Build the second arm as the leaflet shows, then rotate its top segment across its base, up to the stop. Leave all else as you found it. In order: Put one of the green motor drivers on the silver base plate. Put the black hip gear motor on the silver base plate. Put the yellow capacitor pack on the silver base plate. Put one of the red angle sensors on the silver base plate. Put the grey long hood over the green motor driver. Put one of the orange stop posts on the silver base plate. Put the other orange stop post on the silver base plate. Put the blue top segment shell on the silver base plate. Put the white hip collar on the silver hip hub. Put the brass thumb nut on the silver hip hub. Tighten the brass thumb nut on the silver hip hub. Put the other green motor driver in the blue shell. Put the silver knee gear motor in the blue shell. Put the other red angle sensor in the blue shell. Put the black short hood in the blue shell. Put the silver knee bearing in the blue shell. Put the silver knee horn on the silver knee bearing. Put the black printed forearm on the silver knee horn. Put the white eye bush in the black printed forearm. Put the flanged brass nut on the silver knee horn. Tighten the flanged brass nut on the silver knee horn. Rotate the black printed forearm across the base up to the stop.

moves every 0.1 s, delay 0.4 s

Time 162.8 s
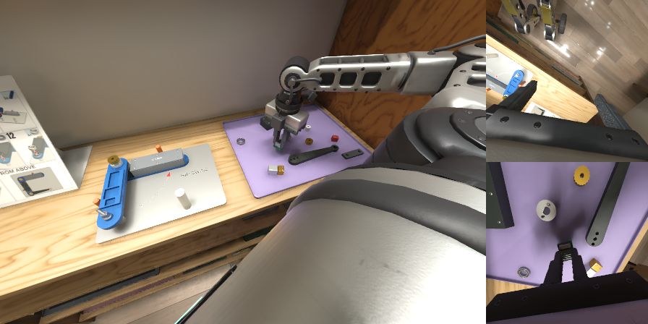C550 R528595351500600501577500436017e596529323 L400522230500600500426500433110e413482160 E458550

R441491475500459501500e442492524
R441492475500459501500e437492518
R441492474500459500500e436494513
R441491474500459500500e434493506
R441491474499458501500
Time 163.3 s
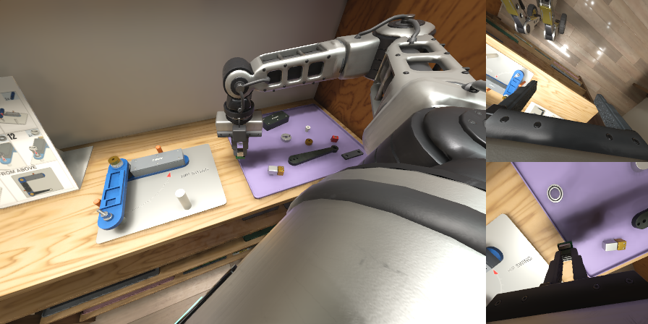C550 R493591336500600500599500516017e564525343 L400522230500600500426500433110e413482160 E458550

R441492475500458501500
R441492474500459501500
R441492474500459500500
R441492475500459500500
R442492475500459501500
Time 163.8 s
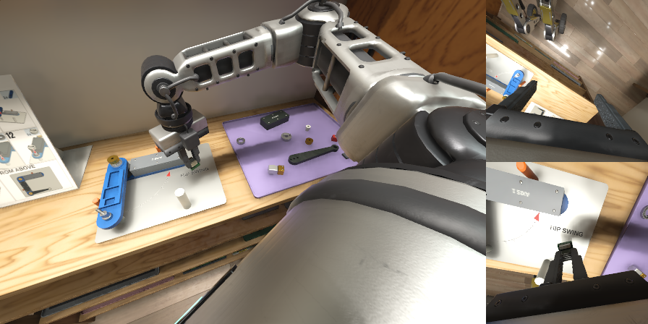C550 R461585322500600500559500581017e529521346 L400521230500600500426500433110e413482160 E458550

R446496477500462501500
R453501480500467501500
R470508488500478501500
R486513496500490501500
R496511501
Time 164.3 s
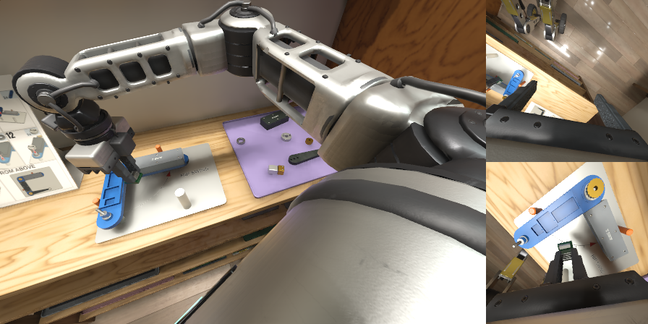C550 R433582309501600500494500600017e503521336 L400521230500600500426500433110e413482160 E458550

hold
hold
hold
hold
hold
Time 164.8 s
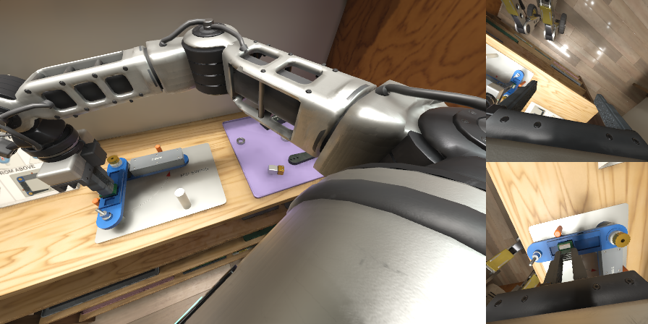C550 R422586305500600500467500594017e490525327 L400521230500600500426500433110e413482160 E458550

hold
R500501500
R501502500
R501503500500499500500
R500502501
R499501500500500500500
R499501499500501500500
R500501499
R501501500
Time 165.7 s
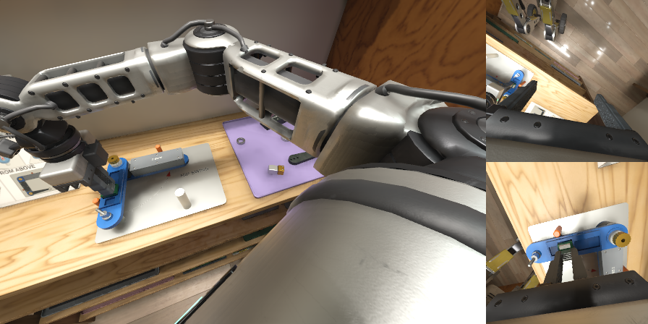C550 R422587305500600500467500594017e491525327 L400521230500600500426500433110e413482160 E458550

R501501500
R501501500500499500500
R500502500
hold
hold
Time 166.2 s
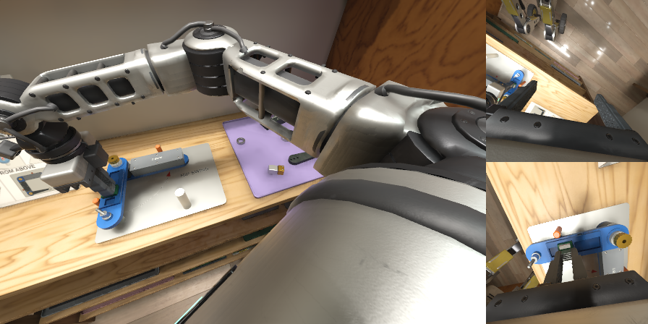C550 R422587305500600500468500595017e490525327 L400521230500600500426500433110e413482160 E458550

R500500500
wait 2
R500504500
R500508500
R500510500
R500513500
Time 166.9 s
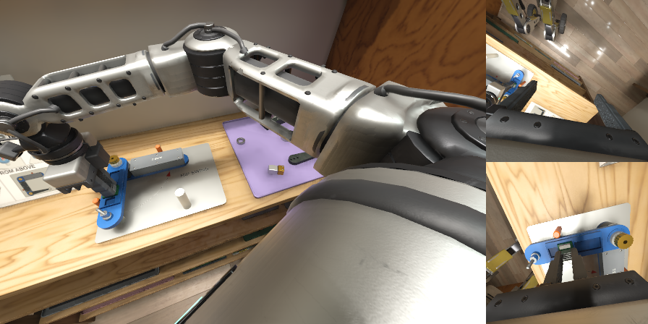C550 R422588305500600500467500594017e490526327 L400521230500600500426500433110e413482160 E458550

R500513500
hold
R500513500500501499500
hold
hold
R501509500
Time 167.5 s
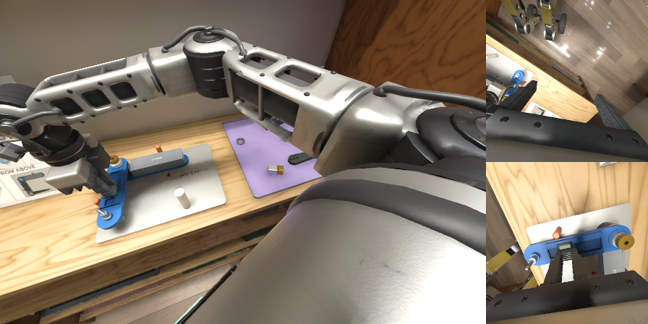C550 R421589305499600500467500594017e490526327 L400521230500600500426500433110e413482161 E458550

R501504500
R500501500
R500498500
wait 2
R500499500500500500510
R500500500
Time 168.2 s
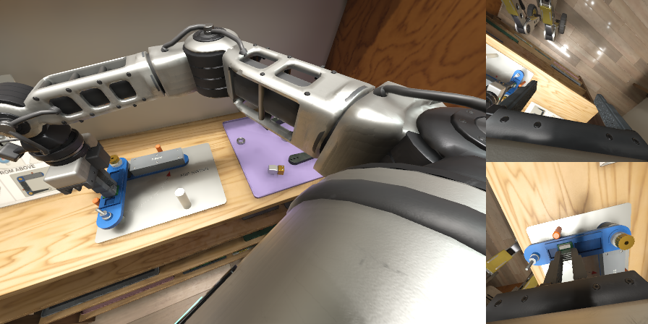C550 R422588305500600500467500594017e490526327 L400521230500600500426500433110e413482160 E458550

hold
hold
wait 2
R504490501
R510480503500501500510
R527479509500504500500
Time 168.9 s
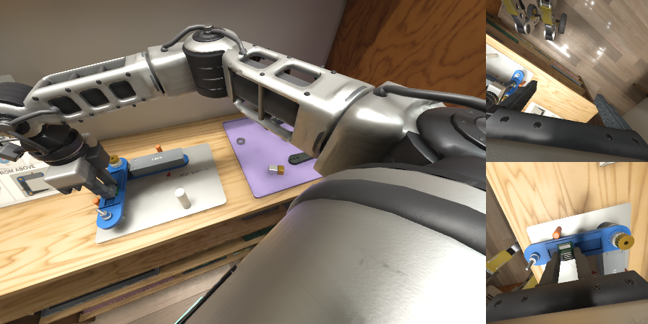C550 R422588305500600500467500594027e490526327 L400521230500600500426500433110e413482160 E458550

R544485514500506500500
R555493517500507500500e548491530
R559499518500508500500e553492527
R560503518500508499500
R559504518500508499500
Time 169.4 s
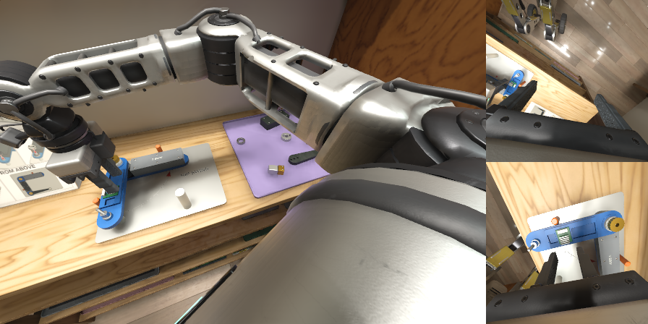C550 R433581308500600500472500596037e500522335 L400521230500600500426500433110e413482160 E458550

R560503518500507499500
R560503518499507499500
R560504518499508499500
R560504518500508499500
R560503518500508499500
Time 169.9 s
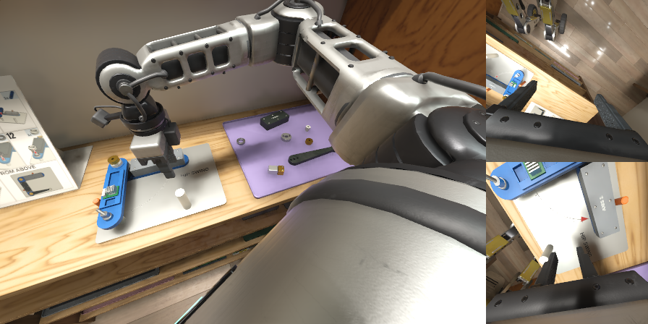C550 R464581318499600501485499599037e531520346 L400522230500600500426500433110e413482160 E458550

R559503518500508499500
R559503518500507499500
R559504517500507500500
R556506516500507500500
R549509514500506499500
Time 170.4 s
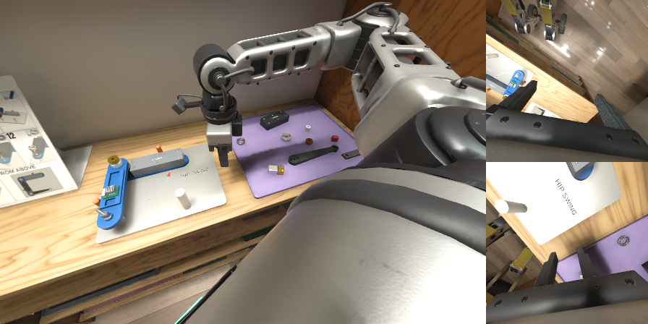C550 R496583328500600500500500600037e567524342 L400522230500600500426500433110e413482160 E458550

R531513510500504499500
R513515505
R503510502
hold
R500500500
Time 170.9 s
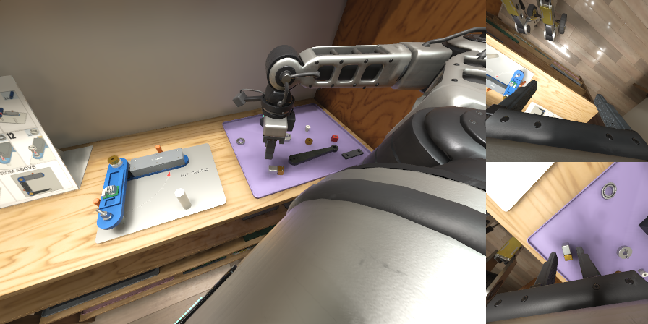C550 R521586335499600500511500599037e591528327 L400522230500600500426500433110e413482160 E458550

R500500500
hold
B494500500
B486500500
B483500500
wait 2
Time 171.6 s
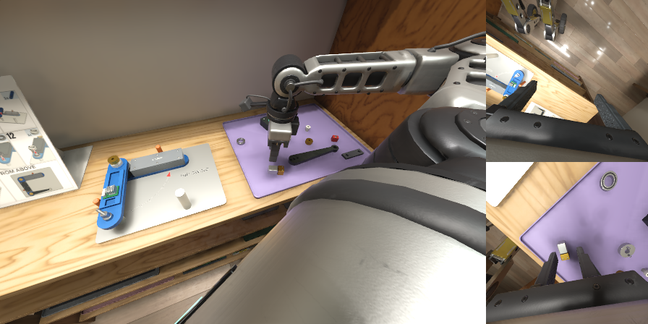C550 R523590336500600500511500599037e594528325 L400522230500600500426500433110e413482160 E458550

hold
hold
hold
hold
R500501500
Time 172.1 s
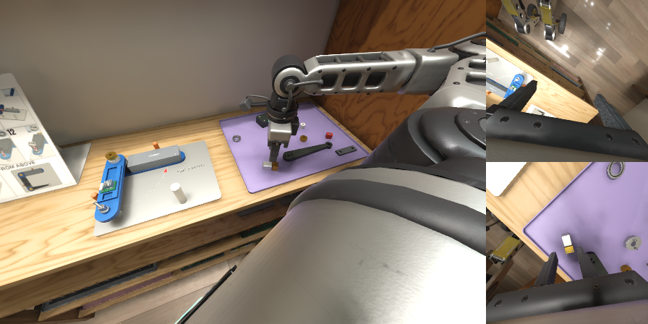C550 R523590336500600500511500599037e594528325 L400522230500600500426500433110e413482160 E458550

R500507500
R500514499
R500519500
R500520500
R500513500
